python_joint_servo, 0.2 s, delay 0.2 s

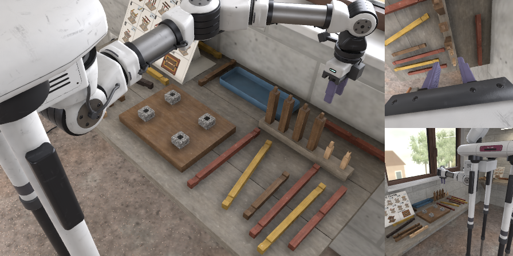R joints -8 96 93 61 84 91 38, 841 -253 261, -1 0 -100, 100 -2 -1, 40. Torso joints 686. Base. Camera 35 -552 925, 48 51 -72, 72 -69 -1
arm.servo_j([-0.138, 1.668, 1.621, 1.072, 1.459, 1.580, 0.657])
arm.gripper.move(0.040)
torso.move(0.686)
base.move(0.000, 0.000, 0.000)

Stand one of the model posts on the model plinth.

arm.servo_j([-0.136, 1.641, 1.637, 1.042, 1.477, 1.548, 0.669])
